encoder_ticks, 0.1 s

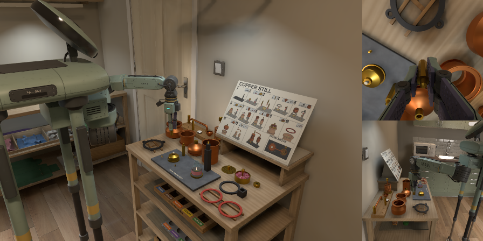R joints -72 108 81 116 -110 -91 11, 640 80 136, 0 0 -100, 84 54 0, 13. Torso joints 615. Base. Camera -121 -1011 715, 56 74 -38, 80 -61 0
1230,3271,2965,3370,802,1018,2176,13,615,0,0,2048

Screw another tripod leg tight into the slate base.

1204,3281,2951,3457,781,1042,2009,8,615,0,0,2048
